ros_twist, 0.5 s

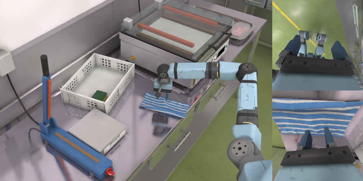R 272 -813 909, -1 0 -100, 95 -30 -1, 39. L 575 -14 1031, 0 0 -100, 0 -100 0, 94. Camera 609 420 2071, -11 -74 -66, -99 15 1

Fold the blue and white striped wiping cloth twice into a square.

right_twist: {linear: {x: 0.122, y: -0.070, z: -0.051}, angular: {x: 0.00, y: 0.00, z: -0.38}}
right_gripper: {position: 0.035}
left_twist: {linear: {x: 0.000, y: 0.000, z: 0.000}, angular: {x: 0.00, y: 0.00, z: 0.00}}
left_gripper: {position: 0.094}
